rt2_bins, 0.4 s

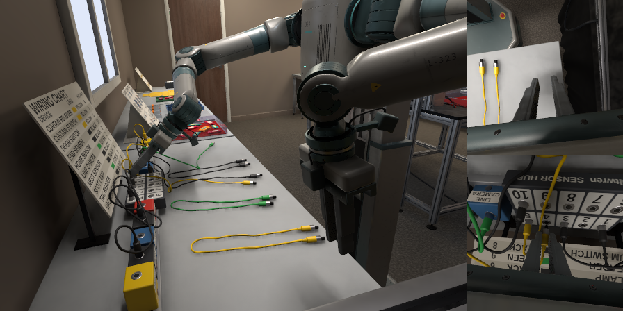R 734 -36 97, 72 -10 -69, 13 99 0, 13. L 361 498 128, -17 0 -99, 0 100 0, 24. Base. Camera 624 841 447, -22 -90 -36, -96 26 -6

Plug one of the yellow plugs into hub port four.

0 127 128 125 128 128 128 254 128 128 128 128 128 128 206 128 128 128
